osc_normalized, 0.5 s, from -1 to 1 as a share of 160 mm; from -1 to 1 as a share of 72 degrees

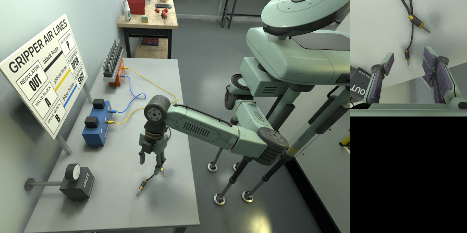R 647 319 942, 12 21 -97, -87 49 0, 58. Base. Camera 603 646 1536, -7 -70 -71, -100 4 6

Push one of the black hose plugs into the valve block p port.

[0.107, 0.112, -0.126, -0.004, 0.010, 0.049, 0.03, 0.000, 0.000, 0.000]
